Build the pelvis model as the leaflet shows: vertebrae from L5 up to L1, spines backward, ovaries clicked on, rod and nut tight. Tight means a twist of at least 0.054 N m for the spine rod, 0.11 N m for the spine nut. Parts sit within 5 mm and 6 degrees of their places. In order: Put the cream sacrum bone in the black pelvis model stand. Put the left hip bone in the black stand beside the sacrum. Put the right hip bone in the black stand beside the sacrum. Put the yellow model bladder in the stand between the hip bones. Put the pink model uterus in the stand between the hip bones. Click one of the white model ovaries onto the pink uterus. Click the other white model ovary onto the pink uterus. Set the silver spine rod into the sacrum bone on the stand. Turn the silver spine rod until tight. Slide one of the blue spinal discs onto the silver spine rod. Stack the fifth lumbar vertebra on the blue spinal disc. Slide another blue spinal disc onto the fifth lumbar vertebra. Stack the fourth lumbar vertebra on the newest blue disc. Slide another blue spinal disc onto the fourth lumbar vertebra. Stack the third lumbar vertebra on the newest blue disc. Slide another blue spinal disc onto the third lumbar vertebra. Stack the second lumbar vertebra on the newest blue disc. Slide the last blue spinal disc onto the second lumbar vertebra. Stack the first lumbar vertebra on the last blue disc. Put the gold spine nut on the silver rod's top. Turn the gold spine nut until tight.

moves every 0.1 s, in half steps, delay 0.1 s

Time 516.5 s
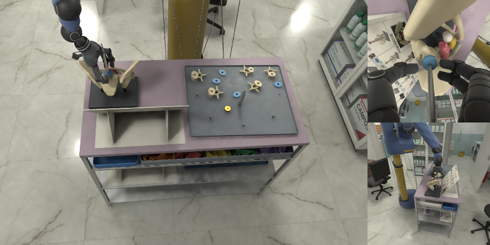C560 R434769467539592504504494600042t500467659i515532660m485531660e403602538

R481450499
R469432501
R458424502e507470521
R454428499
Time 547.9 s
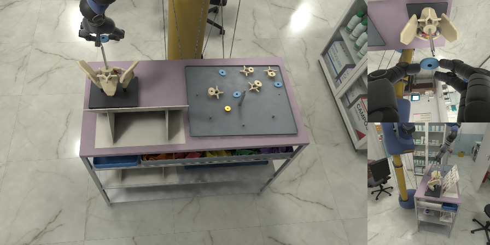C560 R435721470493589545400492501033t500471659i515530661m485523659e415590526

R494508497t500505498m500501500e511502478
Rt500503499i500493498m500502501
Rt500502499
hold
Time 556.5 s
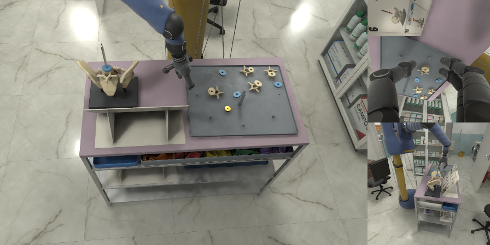C560 R523779467522597511461499592055t500459676i515537678m485537678e419635496

R580556544498528492500i500501500
R577558538500528491500
R574562533500526491500
R566556526501524493500
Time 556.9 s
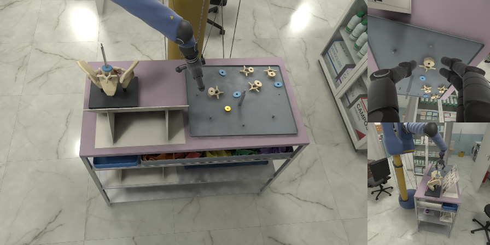C560 R540792475529595506481500598056t500460676i515538678m485538678e423651490

R554548521501522493500
R535532515499518494500
R519518510500512496500
R507506505
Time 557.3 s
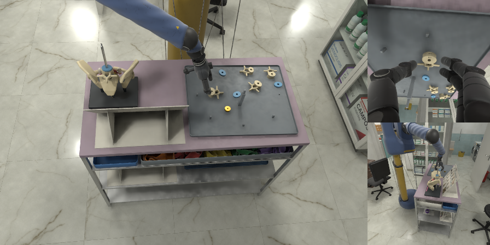C560 R551802478534594501496500600056t500460676i515538678m485538678e428665486

hold
hold
R507508501
R514524501
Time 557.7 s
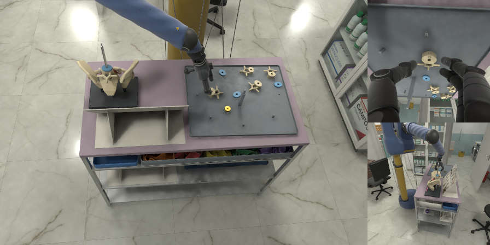C560 R552803478535594501497500600056t500460676i515538678m485538678e428666486

R519542501
R519552501
R515544503
R509528504498500501500
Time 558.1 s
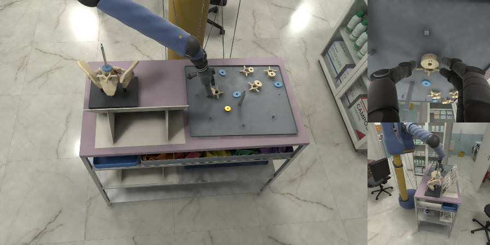C560 R555813478535594502497499600056t500460676i515538678m485538678e432676484

R506510506
R502500504
hold
R501498502t500504500i500496500m500496500
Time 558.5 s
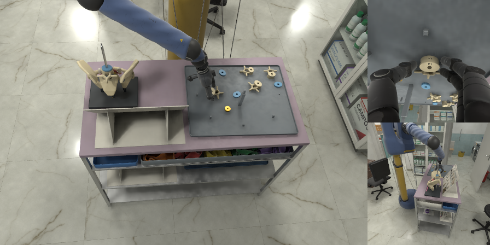C560 R556815478534594501496500600056t500460676i515538678m485538678e432678484

hold
Rt500504500i500495500m500496500
Rt500504500i500495500m500496500
Rt500504500i500495500m500496500
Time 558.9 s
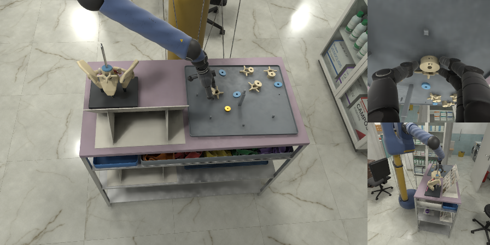C560 R556815478534594501497500600047t500465676i515533678m485534678e433678484

Rt500504500i500496500m500496500
Rt500501500i500496500m500496500
Rt500502500i500499500m500499500
Rt500507498i500496499m500496499
Rt500511497i500493498m500493498
Rt500512497i500492498m500492498
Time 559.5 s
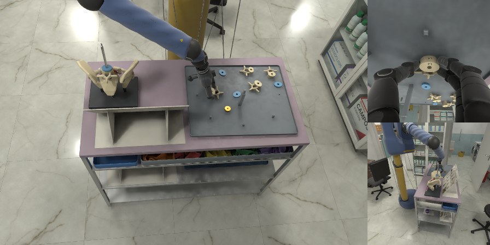C560 R556815478534594501497500600041t500467676i515531678m485532678e433678484

Ri500491498m500491498
Rt500511497
hold
Ri500491498
hold
R501488502
R501478502
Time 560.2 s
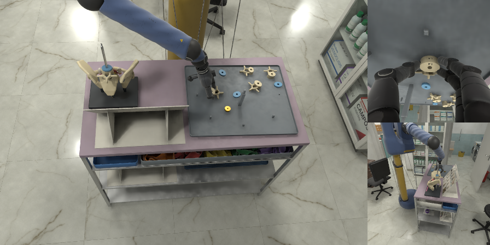C560 R556814478534594501497500600040t500469676i515530678m485531678e432678484

R502468504
R501462506
R501464506
R502474504
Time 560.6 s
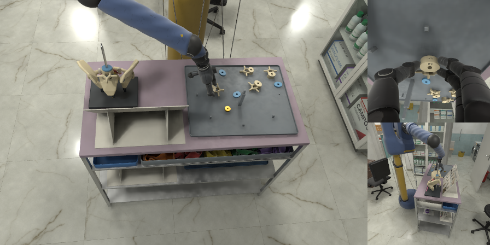C560 R556807479534594501497500600040t500469676i515530678m485531678e431674484

R502486504
hold
hold
hold
R495488503500504500500
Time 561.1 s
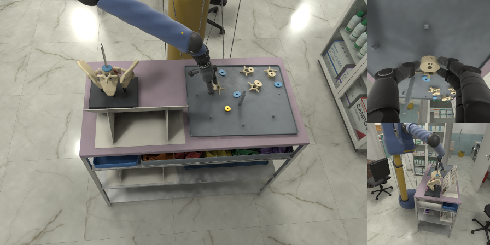C560 R556806479534594501497500600040t500469676i515530678m485531678e431673484

R488478504501508502500
R473464501502514504500
R458450497503518505500
R439434496503522505500
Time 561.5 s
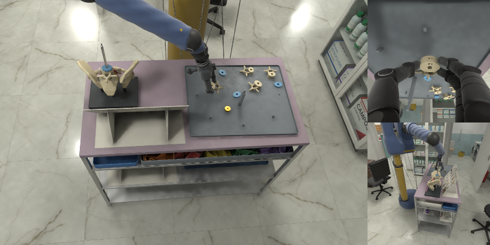C560 R552801478533595499504499600040t500469676i515530678m485531678e428665486

R427424498503526505500
R420422499503526505500
R421424496503526505500e464388548
R422428494503526505500e467394554
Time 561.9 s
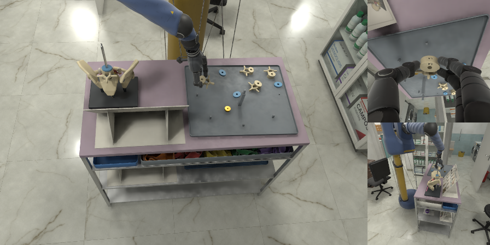C560 R538787477529596496521498598040t500469676i515530678m485531678e422646491

R425428490502526504500e475394556
R425428490502526504500e481390558
R425428490502526504500
R425430495502526504500
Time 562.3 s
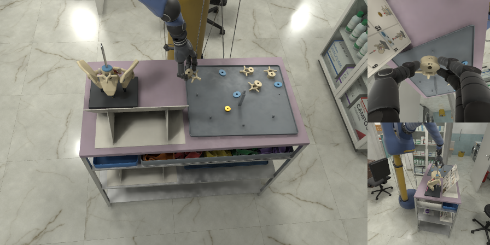C560 R519770474524597491542498591040t500469676i515530678m485531678e415617506

R424428493502526504500
R424426493499526503500
R426424496499528503500
R423424500499528503500
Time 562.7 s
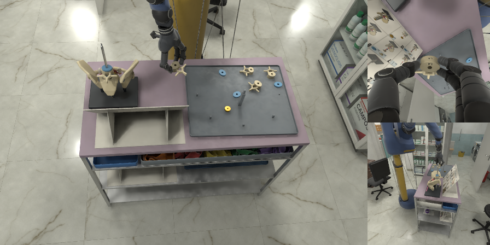C560 R504757472520597488557498582040t500469676i515530678m485531678e414601519

R420428499499528503500
R420434495498528501500
R417436492498530501500
R412438497498530501500e498454590
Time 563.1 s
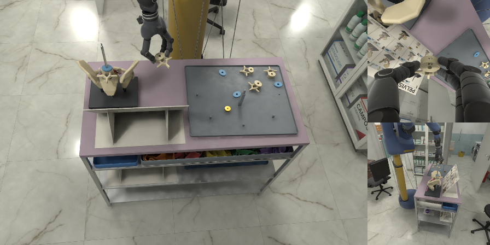C560 R485740470515597482575500566040t500469676i515530678m485531678e413580542

R410438498497530499500e499460591
R408438497496530500500
R410440496496530500500
R411446499496530500500
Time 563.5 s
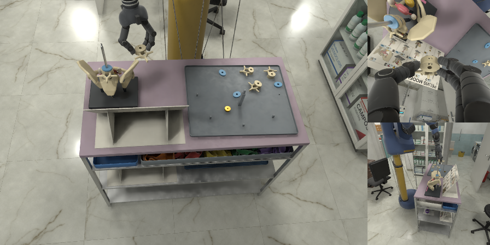C560 R465727469511597477588501547040t500469676i515530678m485531678e414570563

R411454502495532498500
R409460503495534498500
R409466503495532498500
R419478505494530497500
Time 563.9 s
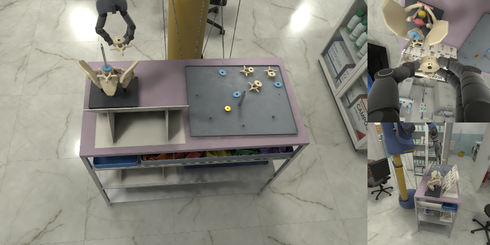C560 R445718468507595471597501524040t500469676i515530678m485531678e414567578

R437488504494526497500
R462500502496518500500
R484504499496512502500
R497502499498506501500
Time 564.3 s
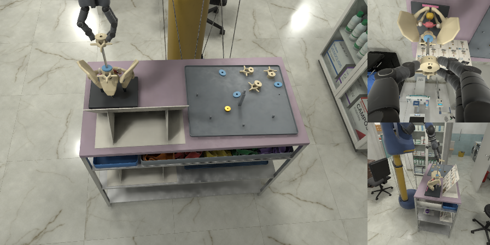C560 R433717469504594467600499509040t500469676i515530678m485531678e413568584

hold
R503498501
hold
hold
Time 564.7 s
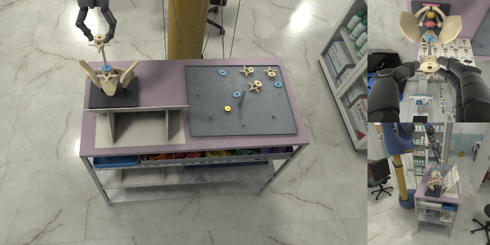C560 R432717469503594466600499506040t500469676i515530678m485531678e412568584

hold
R504498500
R505498497
hold
hold
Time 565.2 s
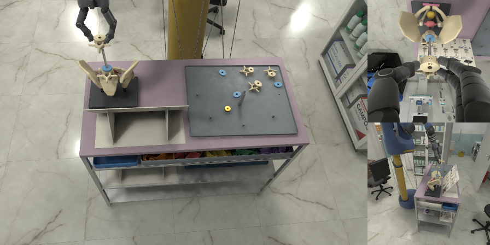C560 R432718468503594466600499506040t500469676i515530678m485531678e412569584

hold
R504502503
R504508503
R503514501
R503516501
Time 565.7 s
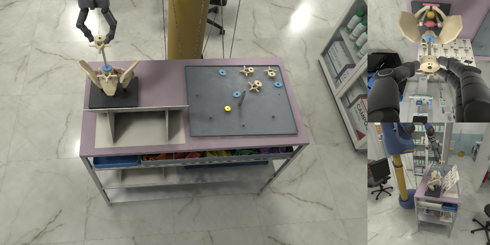C560 R432719468503594466600499506040t500469676i515530678m485531678e412570583

R503518501
R503516501500498500500
R503512501
R504510503
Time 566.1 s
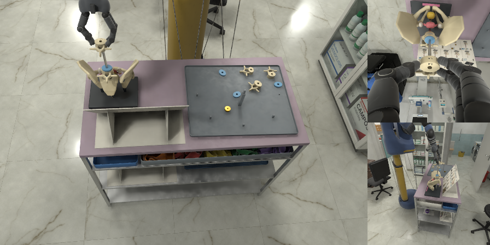C560 R432723468503594466600499507040t500469676i515530678m485531678e410572581

hold
R504500500
hold
hold
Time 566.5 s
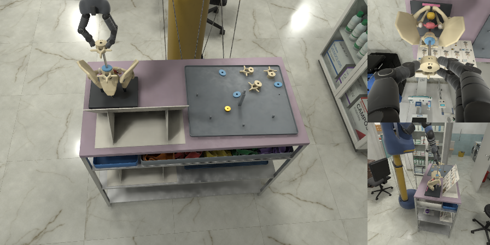C560 R432725468503594466600499507040t500469676i515530678m485531678e410572580

R503508501
R503522501
R501542502
R502560504
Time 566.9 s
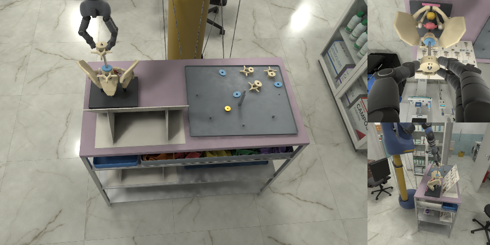C560 R432730469503594466600499507040t500469676i515530678m485531678e408575578

R504572503
R502574504
R503570501
R504562498
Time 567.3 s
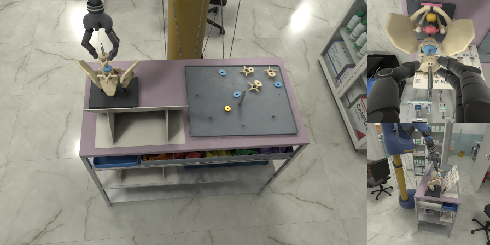C560 R432746468504594466600499507040t500469676i515530678m485531678e403585569

R503548501
R504532503
R505520504
R504512503
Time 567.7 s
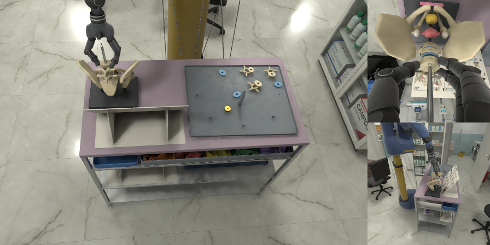C560 R432755469503594466600499507040t500468676i515530678m485531678e401590564

R503504501
R503500501t500508498i500493498m500493498
Rt500503500i500498500m500498500
Rt500499500i500501500m500501500
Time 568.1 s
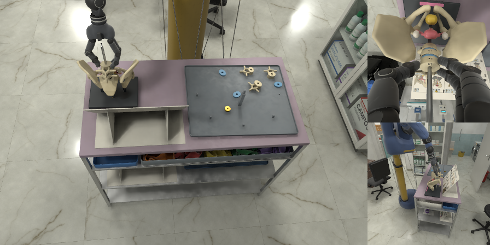C560 R432755469503594466600499507041t500467676i515530678m485532678e401590564

Rt500498500i500502500m500502500
Rt500497500i500504500m500503500
Rt500496500i500504500m500504500
Rt500496500i500505500m500505500
Rm500503500
